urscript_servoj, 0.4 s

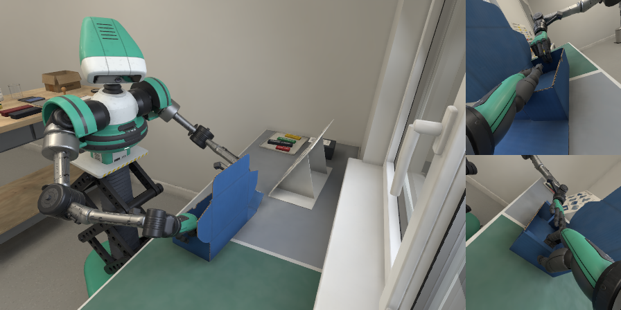R joints 52 38 -31 71 96 -86 -77, 553 -207 53, 3 21 -98, 1 98 21, 4, tips 16 42 123, 23 62 123, 6 61 123, -10 44 58, -22 41 51. L joints 51 25 -47 70 106 -57 -59, 549 -4 15, -9 -51 -86, -32 83 -46, 28, tips 53 -104 74, 26 -141 100, 4 -154 102, -17 -145 97, -40 -123 85. Torso joints 227. Base. Camera 1005 -782 710, -42 80 -44, 88 48 3
servoj([0.9139, 0.6613, -0.5436, 1.2309, 1.6782, -1.5047, -1.3370]) # right
rq_move(244) # right
set_thumb([0.016, 0.042, 0.123]) # right
set_index([0.023, 0.062, 0.123]) # right
set_middle([0.006, 0.061, 0.123]) # right
set_ring([-0.010, 0.044, 0.058]) # right
set_little([-0.022, 0.041, 0.051]) # right
servoj([0.8841, 0.4354, -0.8207, 1.2255, 1.8484, -0.9908, -1.0233]) # left
rq_move(180) # left
set_thumb([0.053, -0.104, 0.074]) # left
set_index([0.026, -0.141, 0.100]) # left
set_middle([0.004, -0.154, 0.102]) # left
set_ring([-0.017, -0.145, 0.097]) # left
set_little([-0.040, -0.123, 0.085]) # left
set_torso([0.227])
set_base([0.000, 0.000, 0.0000])

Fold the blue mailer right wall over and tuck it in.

servoj([0.9282, 0.6343, -0.5898, 1.1951, 1.6172, -1.4926, -1.3308]) # right
rq_move(255) # right
set_thumb([0.019, 0.070, 0.109]) # right
set_index([0.022, 0.055, 0.121]) # right
set_middle([0.005, 0.056, 0.120]) # right
set_ring([-0.010, 0.043, 0.056]) # right
set_little([-0.022, 0.042, 0.052]) # right
servoj([0.8847, 0.4221, -0.8196, 1.1973, 1.8552, -0.9981, -1.0387]) # left
rq_move(182) # left
set_thumb([0.052, -0.105, 0.073]) # left
set_index([0.027, -0.143, 0.097]) # left
set_middle([0.004, -0.153, 0.102]) # left
set_little([-0.039, -0.121, 0.086]) # left
set_torso([0.225])
